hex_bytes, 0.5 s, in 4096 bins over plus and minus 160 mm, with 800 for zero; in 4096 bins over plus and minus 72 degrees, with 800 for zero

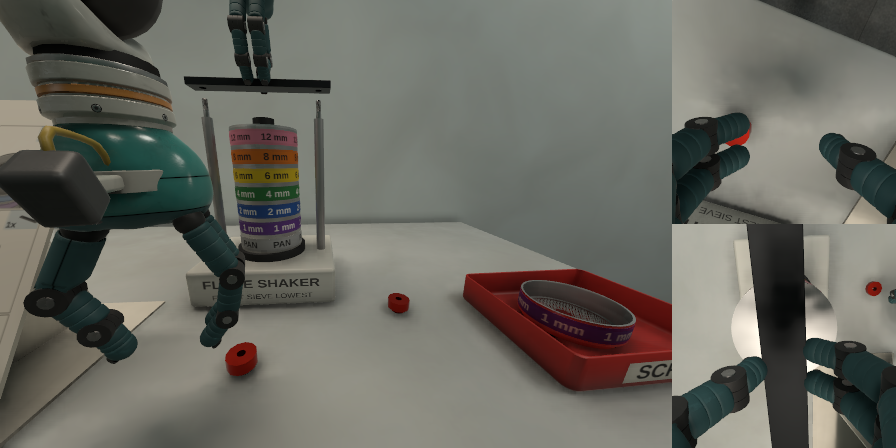R -113 -127 375, 0 100 0, 7 0 -100, 22, tips 0 -19 145, 12 20 146, -12 20 146. L -132 125 152, 2 100 1, -93 2 -36, 44, tips 0 31 146, 12 -30 147, -12 -30 147. Base. Head -16 14. Camera 200, 0 25 97, 100 0 0

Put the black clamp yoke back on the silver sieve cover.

7FB7FE8F78017F3815F12800800800800800800800800800800800800800800800A64800800800800800800800800800800800800800800
